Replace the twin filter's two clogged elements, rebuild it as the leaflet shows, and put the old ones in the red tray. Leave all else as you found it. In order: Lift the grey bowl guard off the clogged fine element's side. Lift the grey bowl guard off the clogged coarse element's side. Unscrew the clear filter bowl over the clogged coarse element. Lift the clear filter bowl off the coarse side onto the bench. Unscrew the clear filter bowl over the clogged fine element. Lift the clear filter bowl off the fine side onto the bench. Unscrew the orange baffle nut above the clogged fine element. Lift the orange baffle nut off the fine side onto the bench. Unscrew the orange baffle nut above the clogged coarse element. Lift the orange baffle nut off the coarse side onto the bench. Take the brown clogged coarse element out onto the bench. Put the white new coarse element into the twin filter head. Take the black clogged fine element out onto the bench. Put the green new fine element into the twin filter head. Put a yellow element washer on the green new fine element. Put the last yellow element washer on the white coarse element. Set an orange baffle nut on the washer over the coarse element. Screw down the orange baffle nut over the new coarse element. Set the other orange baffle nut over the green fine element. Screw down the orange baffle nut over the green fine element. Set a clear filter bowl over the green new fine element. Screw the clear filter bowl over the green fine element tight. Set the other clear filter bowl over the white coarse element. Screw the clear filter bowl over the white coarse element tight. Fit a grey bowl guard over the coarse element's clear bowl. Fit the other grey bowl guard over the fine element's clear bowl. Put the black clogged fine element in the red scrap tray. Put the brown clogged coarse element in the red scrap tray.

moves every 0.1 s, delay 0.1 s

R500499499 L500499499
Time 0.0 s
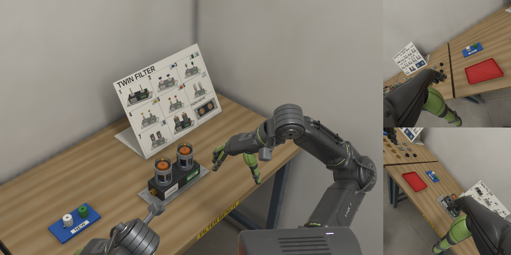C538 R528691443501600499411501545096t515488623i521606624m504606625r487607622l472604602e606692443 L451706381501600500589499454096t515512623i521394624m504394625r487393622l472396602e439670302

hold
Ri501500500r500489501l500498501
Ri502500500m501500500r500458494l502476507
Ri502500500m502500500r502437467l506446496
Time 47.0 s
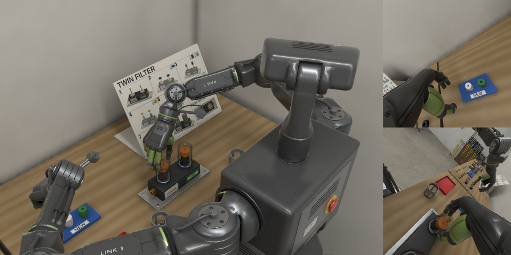C538 R478726490500600499449500414043t515517624i524575625m506575625r490540564l478539558e560663527 L406723442500600500583500444047t515484624i524422625m506423625r490460566l478461560e433665351

R501499500501487500500t501520496r500500497
R501499500501465500500t501522495i499489498m500489497r500500497l501501498
R501499499500450500500r500500497l501501498
R502499499500445500500r500500497l500500498
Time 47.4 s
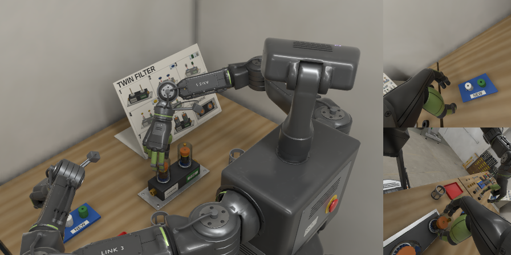C538 R477726490500600500489500401042t516518624i524575625m506575625r490540561l479540555e550666522 L406723442500600500583500444047t515484624i524422625m506423625r490460566l478461560e433665351

R502499499500443500500t500520496r500501497l500500498
R502499499501443500500
R503499499501443500500t499519496i499490499m500490498r500501498l500501498
R503499499501444500500i499491499m500491498r500501498l500501498
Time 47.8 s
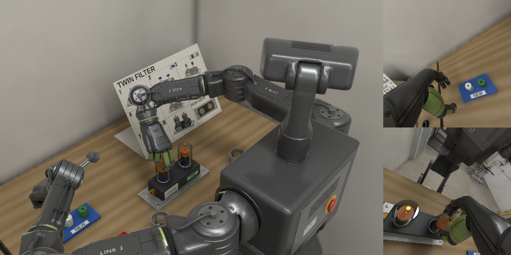C538 R478726490499600499566500425042t516517624i524574625m506574625r490541558l478541553e532666510 L406723442500600500583499444047t515484624i524422625m506423625r490460566l478461560e433665351

R503499499501444499500t499519496e471490470
R503499499501443499500t499518497i499493499m500493499r500501499l500501499
R503499499501443500500t499517497r500501499
R503499500501443500500t498516498i500494499m500494499r500502499e496497496
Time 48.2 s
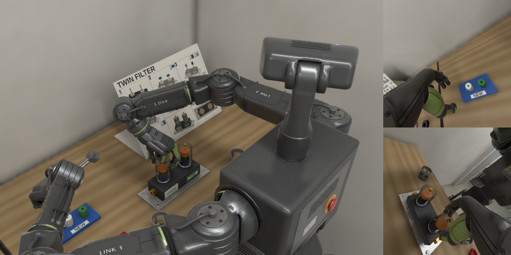C538 R478726490500600499600500508042t517516624i524574625m506574625r490542556l478542551e524661501 L406723442500600500583499444047t515484624i524422625m506423625r490460566l478461560e433664351

R503499500501443500500
R502499500501443500500t497515497i500495499m500495498
R502499500501443501500
R502499500500443501500t497513498i499496499m500495499
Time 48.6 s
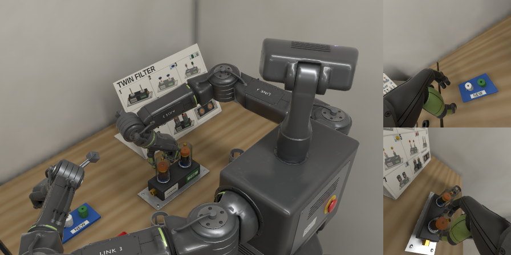C538 R478726491500600500569500573043t516517624i525574625m506575625r490543556l478542551e526657504 L406723442500600500583500444047t515484624i524422625m506423625r490460566l478461560e433665351

R503499500500444500500t497514498i499495499m500494499
R503499500500444500500t498516497i499493499m500493498
R503499500500443500500t498517497
R503499500500442501500
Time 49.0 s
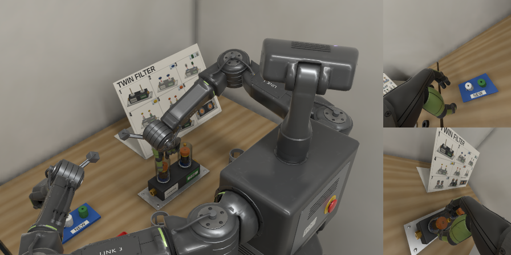C538 R478726491501600500494500600042t516517624i524574625m506575625r490543556l478542551e535649511 L406723442500600500583500444047t515484624i524422625m506423625r490460566l478461560e433665351

R502499500500442501500t497516497
R502499500500443501500
R502499500500444501500
R503499500500443500500
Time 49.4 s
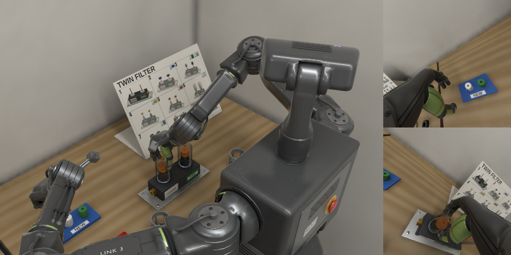C538 R477726490501600500422500562042t515517624i524574625m506575625r490543556l478542551e551646521 L407723442500600500583500444047t515484624i524422625m506423625r490460566l478461560e433665352

R503498500500455501500e532493513
R502498500499478501500
R502498500499494501500
hold
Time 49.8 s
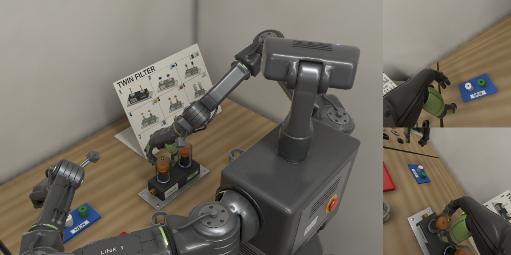C538 R478726490500600500403500526042t515518624i524574625m506575625r490543556l478542551e559644524 L406723442500600500583500444047t515484624i524422625m506423625r490460566l478461560e433664352

hold
R502499501500501500500t499507499i499497499m500496499
R502499501500504500500t501500500i500499500m500499500
R502499500500510500500t500498500i500502500m500502500
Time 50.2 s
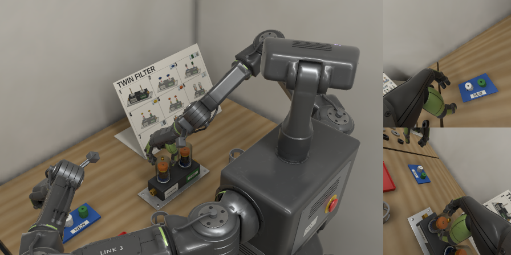C538 R478726490500600500404500529044t515517624i525575625m507576625r490543556l478542551e559644524 L406723442500600500583500444047t515484624i524422625m506423625r490460566l478461560e433664352

R502499500500517500500t500496500i500504500m500504500
R502499500500532500500t500494500i500508500m500507500r500499502l500499501
R502499500500546500500t500496500i499507500m500505500r500496504l501498505
R501499499500553500500i499503500m500502500r500499505l500499503e458505478
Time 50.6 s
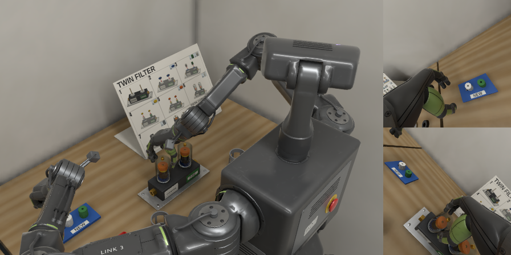C538 R478726491500600500426500567056t515511624i524583626m507582625r490541558l478541553e551646521 L407723442500600500583500444047t515484624i524422625m506423625r490460566l478461560e433664352

R501499498500555500500r500499503l501498503
R501500498500555500500r499501504l501498503
R502500499500555500500
R502500500500555499500r500501503l500500502
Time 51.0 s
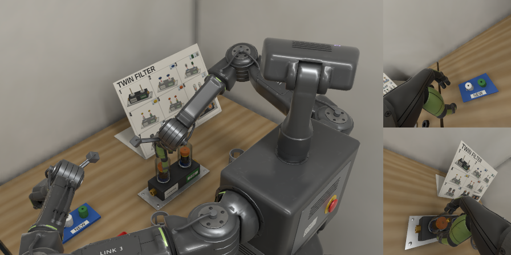C538 R478726490499600500497500600057t515511624i524583625m507582625r490541563l479538557e535651511 L406723442500600500583500444047t515484624i524422625m506423625r490460566l478461560e433664352

R502499500500555499500r500500502l500500501e473508475
R502499499500554500500l500500501e476502475
R501498499500553500500r500499501l500500501
R501499499499554500500r500499501e489529490
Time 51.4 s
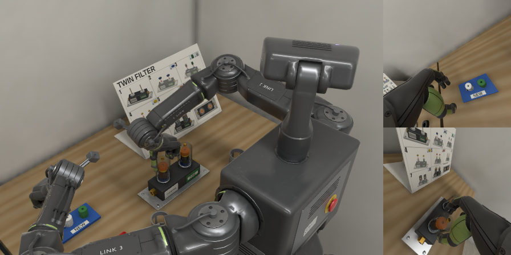C538 R478726490500600500570500571057t515511624i524583625m507582625r490541565l478538559e525654502 L406723442500600500583500444047t515484624i524422625m506423625r490460566l478461560e433664352

R501500500499554500500
R502501501500553500500
R502500501500554500500
R502499500500554500500e504507504
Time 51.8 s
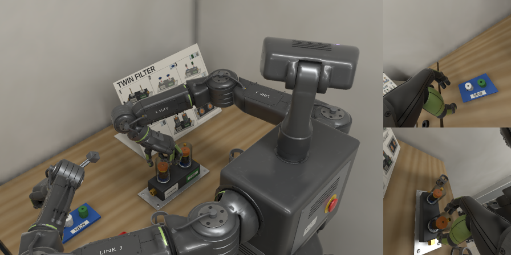C538 R477726490500600500599500489057t515511624i524583625m507582625r490540566l478539559e524664501 L406723442500600500583500444047t515484624i524422625m506423625r490460566l478461560e433664352

R502499500500554500500e508501510
R502498500500554500500
R502498501500554501500
R502500501500554501500
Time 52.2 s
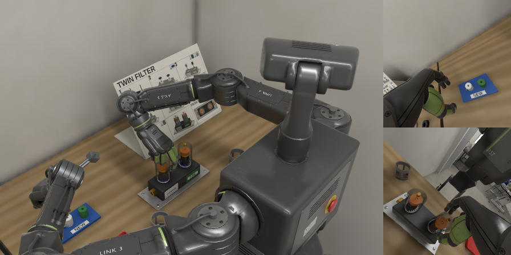C538 R477726490500600500561500421057t515511624i524583625m507582625r490540566l478539559e531665509 L406723442500600500583500444047t515484624i524422625m506423625r490460566l478461560e433664352

R502500501500554501500
R502499500500554501500
R502498500500554501500
R501498500500555501500
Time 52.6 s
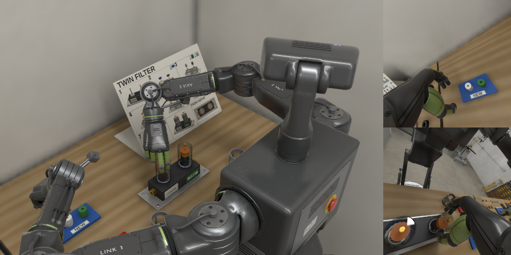C538 R477726490501600500485501401057t515511624i524583625m507582625r490540566l478539559e548665521 L406723442500600500583500444047t515484624i524422625m506423625r490460566l478461560e433664351

R501498500500550501500
R502498499499531501500
R502498499499512502500
R501499499500502501500
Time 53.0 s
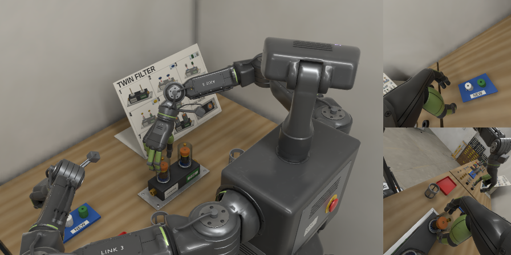C538 R478725490500600499449500414057t515511624i524583625m507582625r490540566l478539559e560663527 L407723442500600500583500444047t515484624i524422625m506423625r490460566l478461560e433664351

hold
Rt500505500i500495500m500495500
R502499500
Rt500505500i500495500m500495500
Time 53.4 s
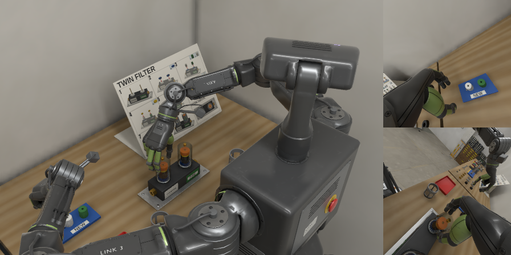C538 R477726490500600500449500414049t515515624i524578625m507578625r490540566l478539559e560663527 L406723442500600500583500444047t515484624i524422625m506423625r490460566l478461560e433664351

Rt500504500i500495500m500495500
Rt500499500i500499500m500499500
Rt500507499i500497499m500497499
Rt501516497i499494499m500493498r500500497l501501498
Rt501522496i499490499m499491498l501501497
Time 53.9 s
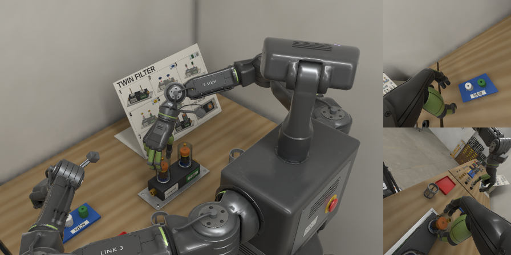C538 R477726490500600500449500414043t515517624i524575625m507576625r490540564l479539558e560663527 L406723442500600500583500444047t515484624i524422625m506423625r490460566l478461560e433664351

R501499500500496500500i499491499m499491498r500500497
R501499500500477500500t502522496i499488498m500489497r500500497l501500498
R502499500501457500500l501500498
R501499500500447500500t501520496r500500497l500500498
